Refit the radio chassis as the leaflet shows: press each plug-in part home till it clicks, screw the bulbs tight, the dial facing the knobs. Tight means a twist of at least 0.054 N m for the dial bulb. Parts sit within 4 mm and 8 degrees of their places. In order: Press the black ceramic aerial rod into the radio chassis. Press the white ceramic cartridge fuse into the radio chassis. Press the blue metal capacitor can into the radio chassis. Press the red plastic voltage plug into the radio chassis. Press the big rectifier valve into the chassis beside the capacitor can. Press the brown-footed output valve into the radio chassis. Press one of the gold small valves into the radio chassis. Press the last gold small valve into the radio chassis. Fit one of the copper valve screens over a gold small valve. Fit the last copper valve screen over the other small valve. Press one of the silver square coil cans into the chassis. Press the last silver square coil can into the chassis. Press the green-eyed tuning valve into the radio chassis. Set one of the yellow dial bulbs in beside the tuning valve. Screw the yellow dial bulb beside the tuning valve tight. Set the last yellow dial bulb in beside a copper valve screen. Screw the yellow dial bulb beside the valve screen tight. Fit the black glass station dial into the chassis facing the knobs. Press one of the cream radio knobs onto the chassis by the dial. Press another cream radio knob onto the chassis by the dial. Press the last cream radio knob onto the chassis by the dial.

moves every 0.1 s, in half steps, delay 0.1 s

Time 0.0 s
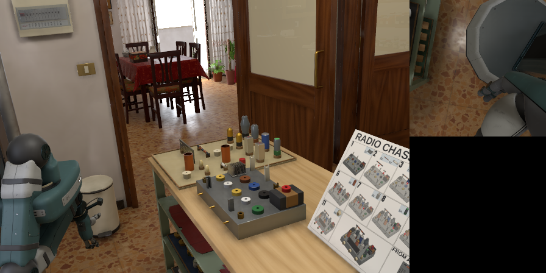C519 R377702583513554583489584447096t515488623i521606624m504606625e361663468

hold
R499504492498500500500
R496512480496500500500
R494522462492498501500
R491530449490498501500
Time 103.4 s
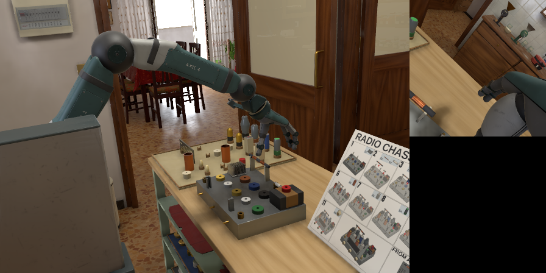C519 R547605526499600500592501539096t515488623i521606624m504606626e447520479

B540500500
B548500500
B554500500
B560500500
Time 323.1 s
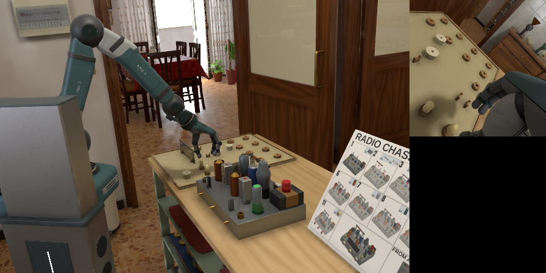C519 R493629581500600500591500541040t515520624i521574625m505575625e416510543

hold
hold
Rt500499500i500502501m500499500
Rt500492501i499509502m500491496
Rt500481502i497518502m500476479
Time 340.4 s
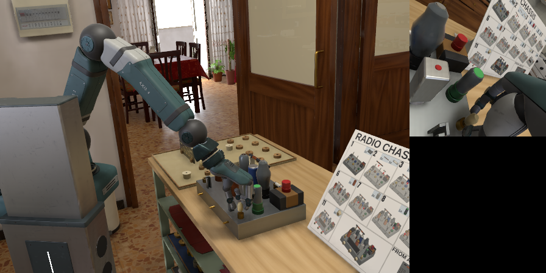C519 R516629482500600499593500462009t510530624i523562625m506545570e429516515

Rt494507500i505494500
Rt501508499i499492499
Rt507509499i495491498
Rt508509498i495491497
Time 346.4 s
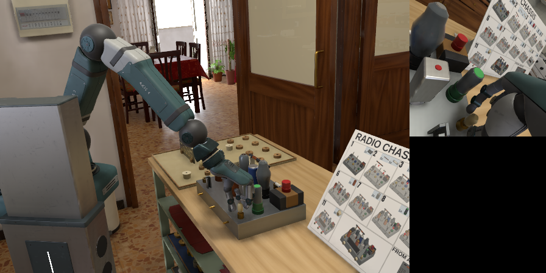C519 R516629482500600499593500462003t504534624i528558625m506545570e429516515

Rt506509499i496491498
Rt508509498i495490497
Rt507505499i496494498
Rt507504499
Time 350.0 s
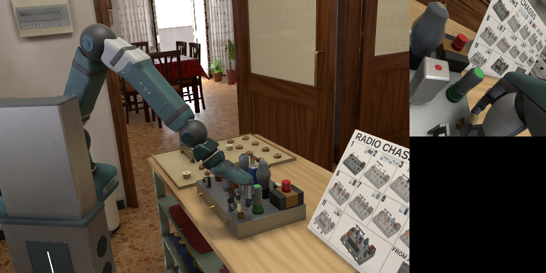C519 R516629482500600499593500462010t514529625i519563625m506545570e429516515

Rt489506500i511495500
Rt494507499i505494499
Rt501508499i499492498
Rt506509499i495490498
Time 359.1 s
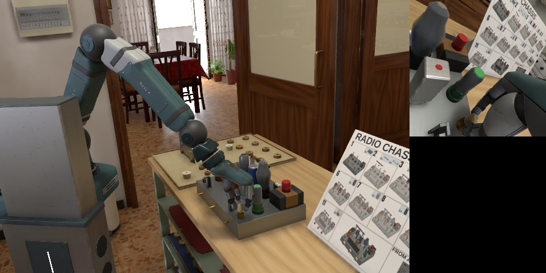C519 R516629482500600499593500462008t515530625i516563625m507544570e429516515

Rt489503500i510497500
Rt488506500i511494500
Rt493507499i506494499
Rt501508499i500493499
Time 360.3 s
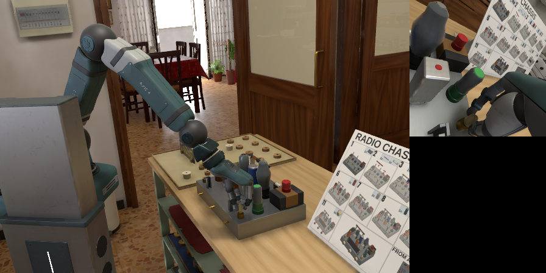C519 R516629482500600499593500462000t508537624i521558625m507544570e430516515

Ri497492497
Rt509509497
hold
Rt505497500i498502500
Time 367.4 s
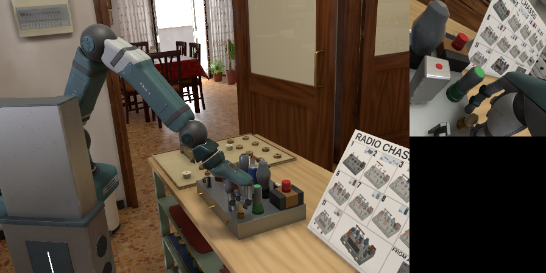C519 R516630482500600499593500462000t504538624i527556625m507544570e430516515

Rt509506499i495493498
Rt508504500
Ri497494498
Rt509505499i497494497
Rt510506498i496493497
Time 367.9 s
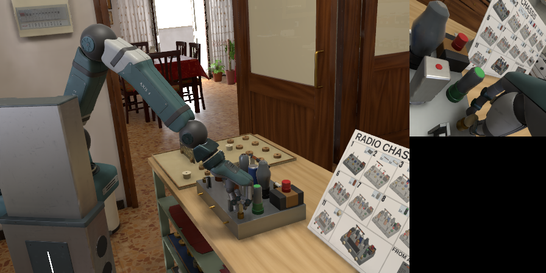C519 R516630482500600499593500462000t506539624i523556625m507544570e430516515

Ri496493497
Rt511506498i496492497
Rt511507498i497492497
hold
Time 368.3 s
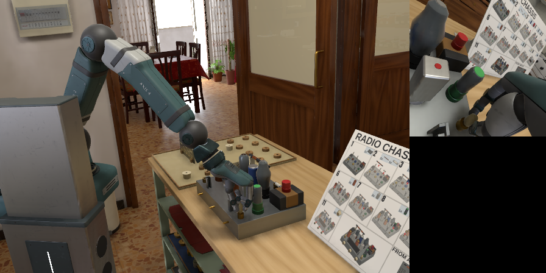C519 R517630482500600499592500462000t508538623i517558625m507544570e430516515

Rt508496501i499502500
Rt507493501i499505500
Rt507492501i499506500
R501500502t502496500i501504500
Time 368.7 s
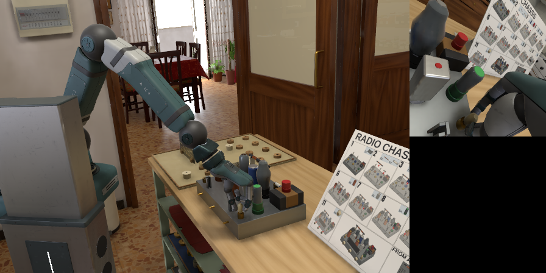C519 R516630482500600499593500462006t514532625i516562625m507544570e430516515

Rt495499500i506501500
Rt489503500i510497500
Rt488506500i511494500
Rt493507500i506494500
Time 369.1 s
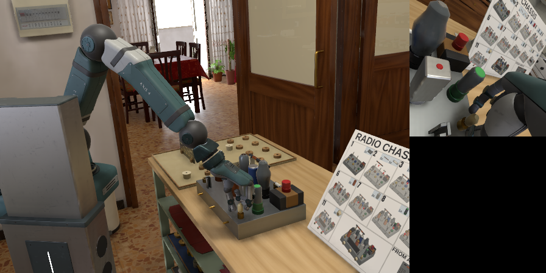C519 R516630482500600499593500462005t505533625i526561625m507544570e430516515

Rt501508499i500493499
Rt507510499i495490498
Rt509510498i495490497
Rt508505499i496494498
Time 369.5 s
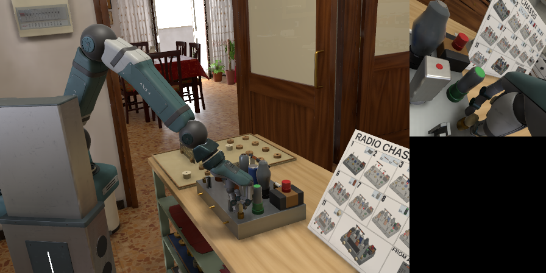C519 R516630482500600499593500462000t505540624i525555625m507544570e430516515

hold
Rt509505499i497494497
Ri496494497
Rt511506498i496494497
Ri496493497
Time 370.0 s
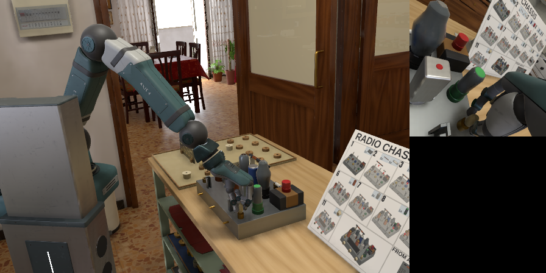C519 R517630482500600499593500462000t506538624i521557625m507544570e430516515

Rt512507498i497492497
Ri498492497
Rt511508497
Rt508495501i498503500
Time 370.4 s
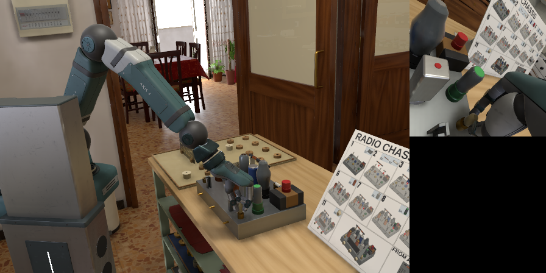C519 R517630482500600499592500462000t508538623i517558625m507544570e430516515

Rt508492501i498506500
Rt507493501i499506500
Rt498497500i503503500
Rt491501500i509499500
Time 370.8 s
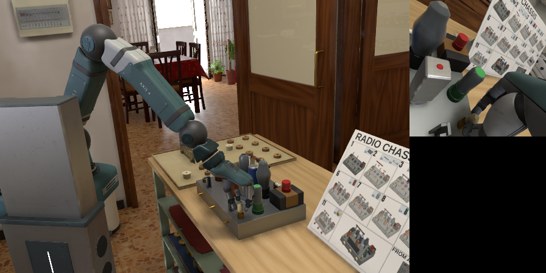C519 R516630482500600499593500462008t514530624i516563625m507544570e430516515

Rt488505500i511495500
Rt491507500i509494500
Rt498508499i503493499
Rt504509499i497491498
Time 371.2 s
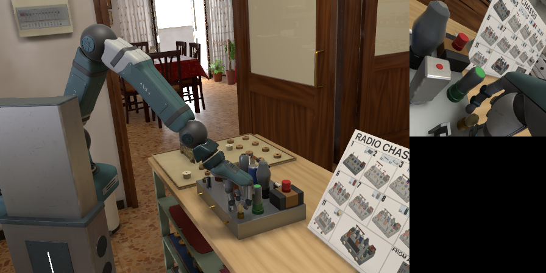C519 R516630482500600499593500462000t503536624i528557625m507544570e430516515

Rt508510498i494490497
Rt509506499i496493498
Ri497494498
Rt509505499i497494497
Ri496494497
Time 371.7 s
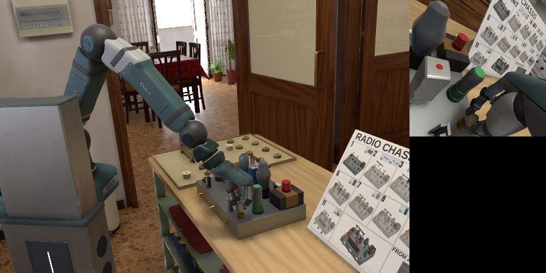C519 R516630482500600499593500462000t506539624i524555625m507544570e430516515

Rt510506498i496494497
Rt511506498i496493497
Rt512507498i496493497
Rt512507498
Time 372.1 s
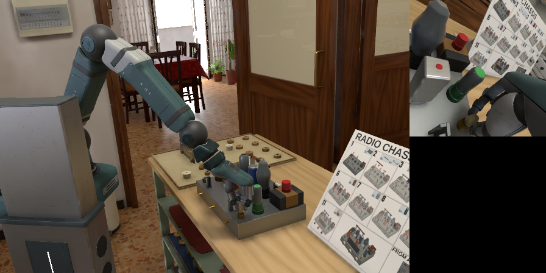C519 R517630482500600499593500462000t507538623i519557625m507544570e430516515

hold
Rt508506498
Rt508500500i500498499
Rt508494501i499505500
Rt507492501i498507500
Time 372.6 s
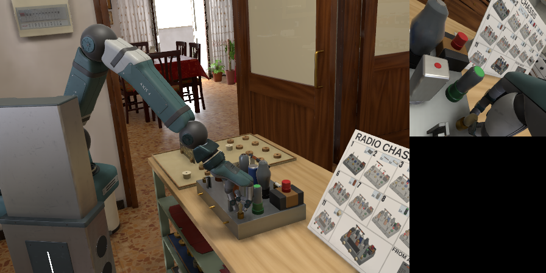C519 R516630482500600499593500462000t509536623i517558625m507544570e430516515

hold
hold
Rt500499500i501501500
hold
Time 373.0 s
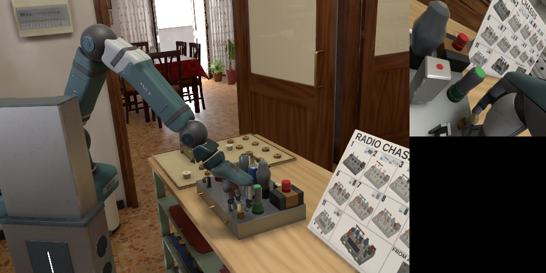C519 R516630482500600499593500462010t515530624i516564625m507544570e430516515

Ri500500501m500500501
Rm499499503
Rm499499504
Rt500498500i499501500m500500502
Rm500500501
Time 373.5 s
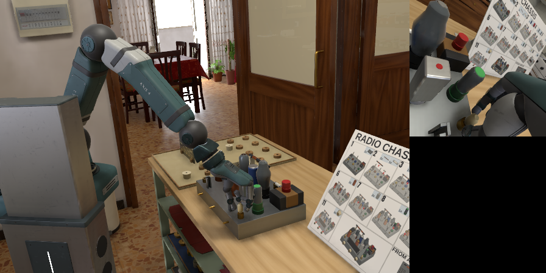C519 R516630482500600499593500462011t515529624i515565626m506544573e430516515

R500502500i500501500m500500501
hold
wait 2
R500502500
hold
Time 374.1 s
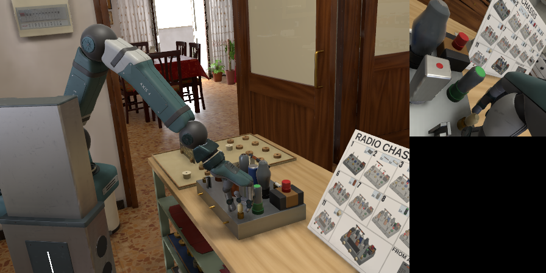C519 R516630482500600499593500462012t515527624i515566626m506543574e430516515

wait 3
R500502500
hold
R500504500
hold
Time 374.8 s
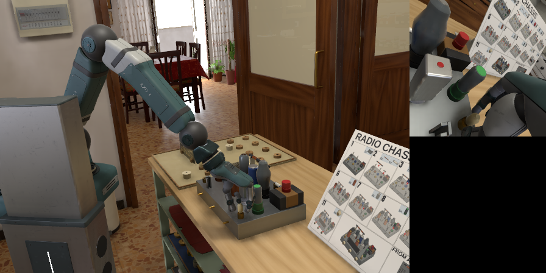C519 R516631482500600499593500462012t515527624i515566626m506543574e430517515

hold
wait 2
R500498500
R500496500
R500494500
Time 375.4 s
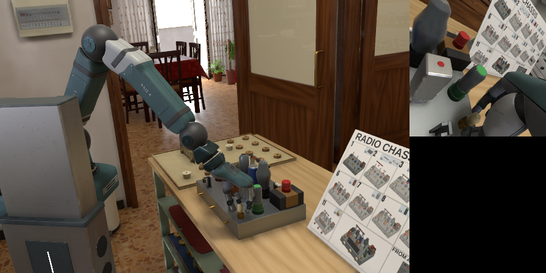C519 R516631482500600499593500462012t515527624i515566626m506543574e430517515

hold
R500496500
hold
hold
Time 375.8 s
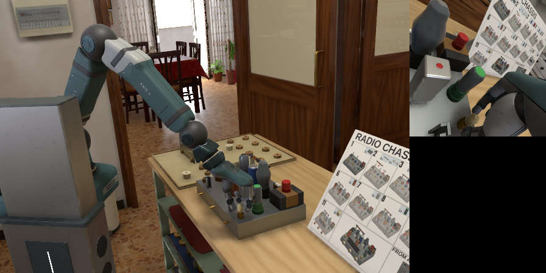C519 R516630482500600499593500462012t515527624i515566626m506543574e430516515

hold
Rt500505500i500494500
hold
Ri500494500
Rt500504500i500494500
Rt500504500i501494500
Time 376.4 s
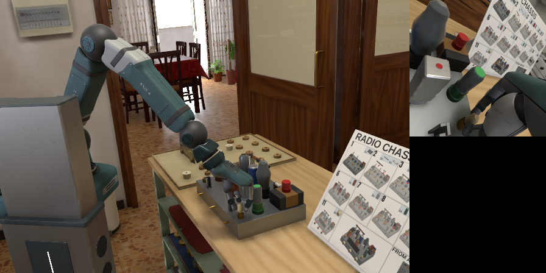C519 R516630482500600499593500462005t515532624i515560626m506543574e430516515

Rt501501500i501496499
Rt501505498i501492497m500500498
Rt501510496i502488495m500500497
Rt501511496i502488495m500500497
Rm500500497
Rm500500497
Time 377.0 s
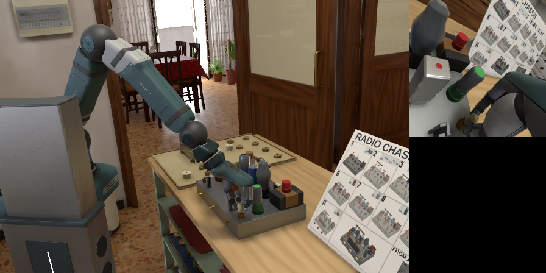C519 R516630482500600499593500462002t515533624i516558625m506544570e430516515

Rm500500497
Rm500500497
hold
Rm500500497
hold
Rm500500497
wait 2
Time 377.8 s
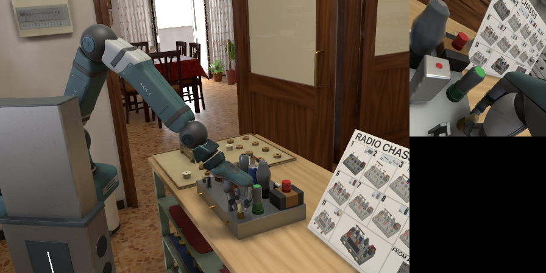C519 R516630482500600499593500462003t515533624i516558625m506544564e430516515

Rm500501498
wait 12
Rt501504499i501496499m500500501
Rt500496500i500504500m500500502
Rt498495500i501504500m500500503
Rt494497500i505502500
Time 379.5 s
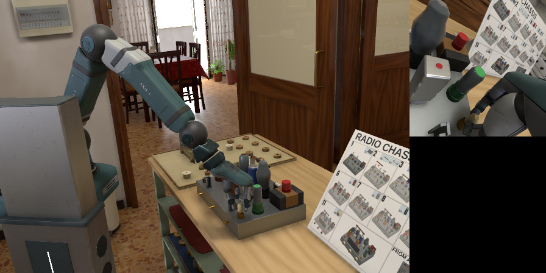C519 R516630482500600499593500462007t515530624i516561625m507545565e430516515

Rt490501500i509499500m500500502
Rt489505500i510495500m500500502
Rt493507500i507494500
Rt500508500i501493499m500500502
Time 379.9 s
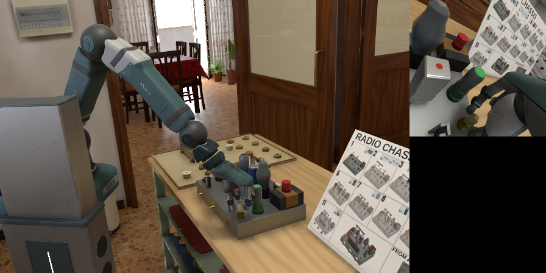C519 R516630482500600499593500462003t503533624i527558626m506545567e430516515

Rt506510499i496491498
Rt509510498i495490497
Rt509505499i496493498
Ri496493497
Ri496493497
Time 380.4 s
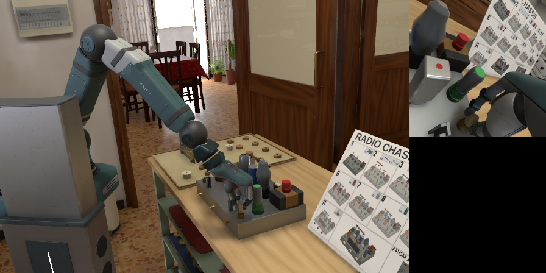C519 R517630482500600499593500462000t506538624i524555626m506545568e430516515

Rt509505498i496493496m500500501
Rt511506498i496493497
Ri495492497
Rt512507498
hold
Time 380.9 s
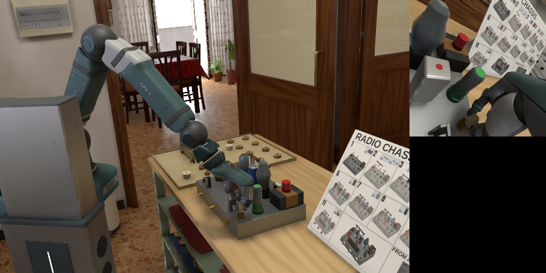C519 R517630482500600499593500462000t507537623i519557626m506545569e430516515

hold
Rt508496501i499502500
Rt508493501i499505500
Rt507493500i499505499
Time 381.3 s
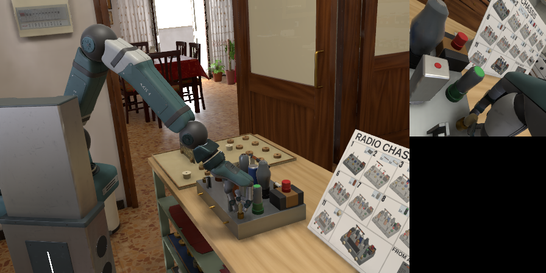C519 R516630482500600499593500462005t513532624i516560626m506545569e430516515

R500500500t499496499i502503499
Rt492500500i507500500
Rt488504500i510496500
Rt490506500i510494500
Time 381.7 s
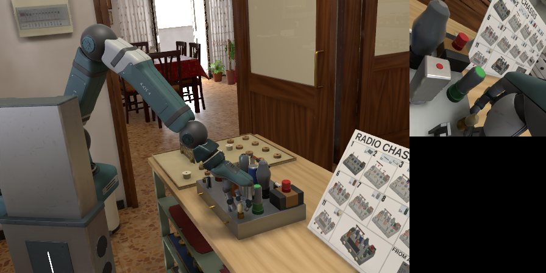C519 R516630482500600499593500462008t508530624i523561625m507545569e430516515

Rt496507500i504493500
Rt503509500i498492499
Rt508510499i495489497
Rt509506499i495492497
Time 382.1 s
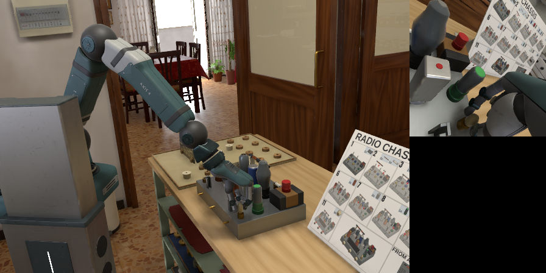C519 R517630482500600499593500462000t505538624i526554625m507545569e430516515

Rt508505499
Rt508505499i496493497
Rt509505499
Ri496493497
Rt511506498
Ri496492497
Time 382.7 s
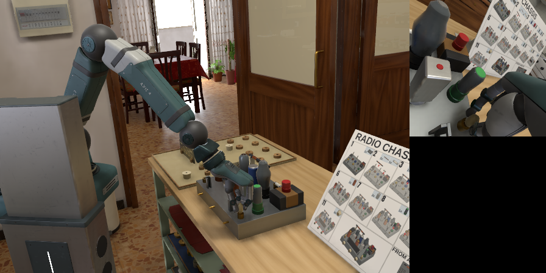C519 R517630482500600499593500462000t506537623i522556626m507545569e430516515

Rt511507497
Ri497491496
Rt508507498i499491496
Rt508502500i500496498
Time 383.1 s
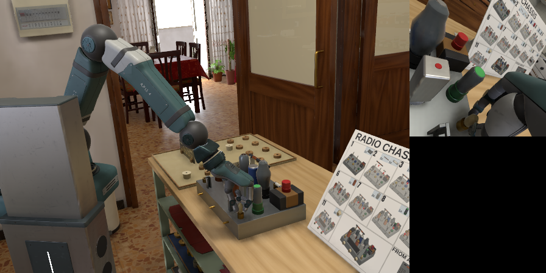C519 R517630482500600499593500462000t508536623i517557625m507545569e430516515

Rt506495501i500503500
Rt506492501i500506500
hold
Rt502497500
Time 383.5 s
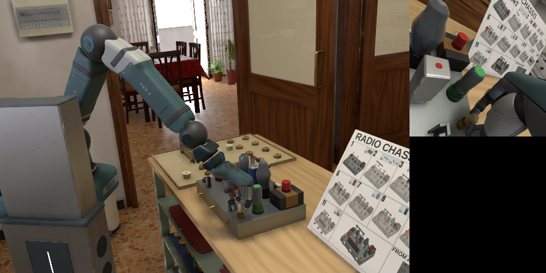C519 R516630482500600499593500462007t513531624i517561625m507545569e430516515

hold
Ri499500500
Ri499500500
Rt501501501i499501500m500499504
Ri499501500
Rt500499500i499503500m500499504
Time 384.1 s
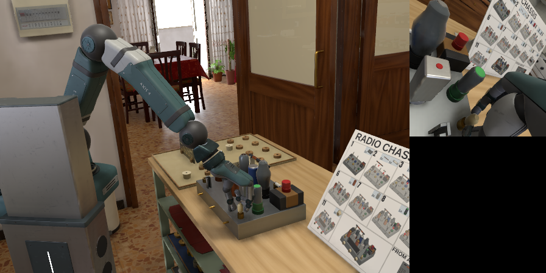C519 R516630482500600499593500462009t515529624i516564625m507544572e430516515

Rt500498500
hold
R500502500
hold
hold
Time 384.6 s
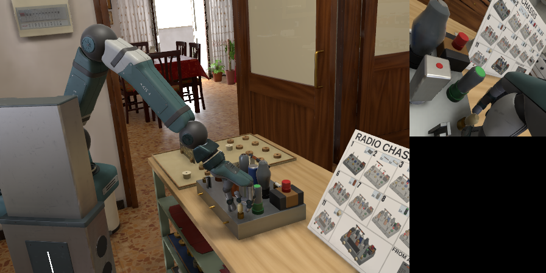C519 R516630482500600499593500462012t515528624i515566625m507544574e430516515

hold
R500502500
hold
R500502500
hold
R500502500
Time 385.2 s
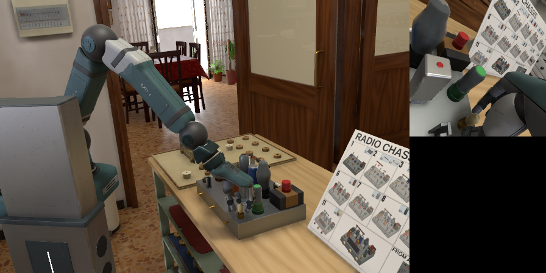C519 R516631482500600499593500462012t515528624i515566625m507544574e430517515

R500502500
R500502500
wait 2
R500502500
hold
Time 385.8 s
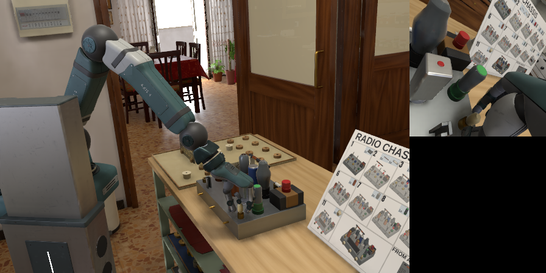C519 R517631482500600499593500462012t515528624i515566625m507544574e431517514

R500500500
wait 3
R500498500
R498496501
R498496501
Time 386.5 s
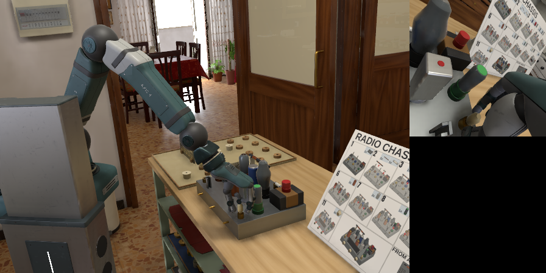C519 R517631482500600499593500462012t515528624i515566625m507544574e430517515

R500496500
R500494500
hold
hold
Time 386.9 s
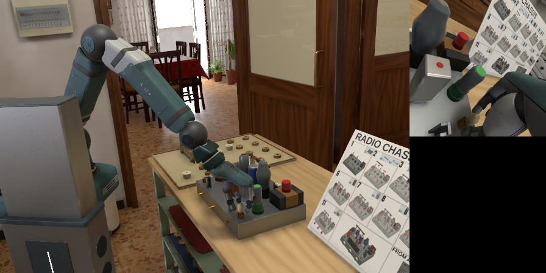C519 R516630482500600499593500462012t515528624i515566625m507544574e430516515

hold
Rt500505500i500495500
hold
Rt500505500i500495500
Rt500504500i500495500
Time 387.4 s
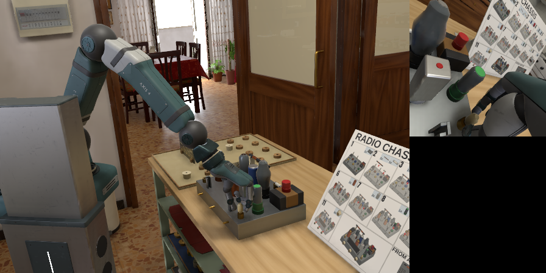C519 R516630482500600499593500462006t515532624i515562625m507544574e430516515

Rt500504500i500495500
Rt500501500i500498500
Rt501505498i501495498m500500499
Rt501509497i502490496m500500497
Rt501511496i502488495
Ri502489496m500500497
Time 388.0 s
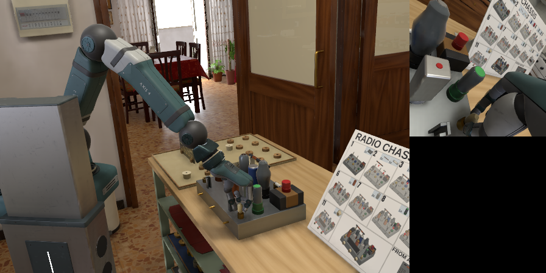C519 R516630482500600499592500462002t515534624i516559625m507544571e430516515

Rt501511497m500500497
Rm500500497
Rm500500497
hold
Rm500500497
hold
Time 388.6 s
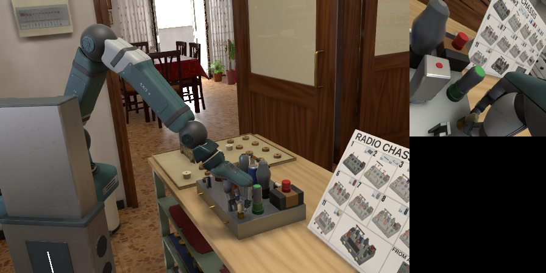C519 R516630482500600499592500462002t515534624i516559625m507544567e430516515

Rm500500497
hold
Rm500501498
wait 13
Rt502513496i502487496m500500499
Rt502514495i502485495
hold
Rt502515495
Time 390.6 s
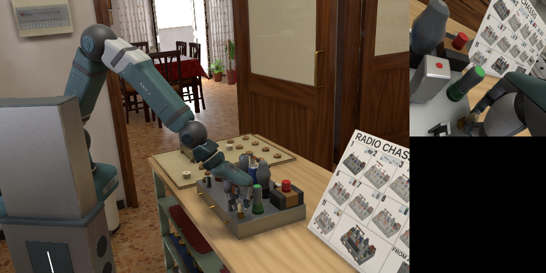C519 R516630482500600499593500462002t515534624i516559625m507545563e430516515

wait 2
R500500500504506499500
R500500500509514495500
R499500498511516494500
R499500498509516495500
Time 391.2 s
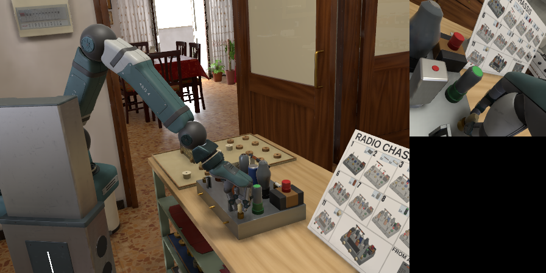C519 R516630482503600504589499455002t514534624i516558625m507545563e430516515

R499500498509516495500
R497500499511516494500
R497500499511516494500
R499500498509514495500
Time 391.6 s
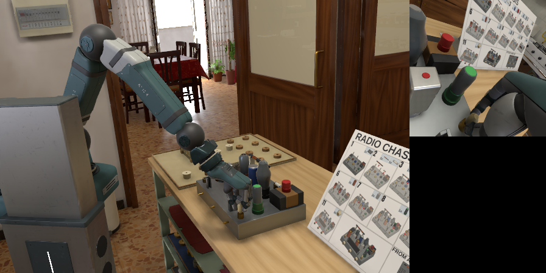C519 R516630482508599511583499444002t513535624i516559625m507545563e429516514

R499500498506508498500
hold
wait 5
Rt506515495
hold
